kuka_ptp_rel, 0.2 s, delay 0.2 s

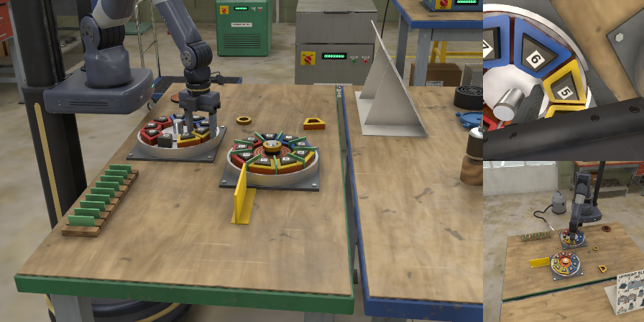R joints 34 47 96 0 36 -104, 416 -237 53, 1 0 -100, 94 -34 1, 66. Torso joints 590. Base. Camera 743 -1641 641, -14 89 -43, 99 14 -3

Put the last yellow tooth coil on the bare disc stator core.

PTP_REL {A1 -1.25, A2 -1.97, A3 -1.13, A4 -0.06, A5 3.12, A6 2.78}
GRIP(65.6)
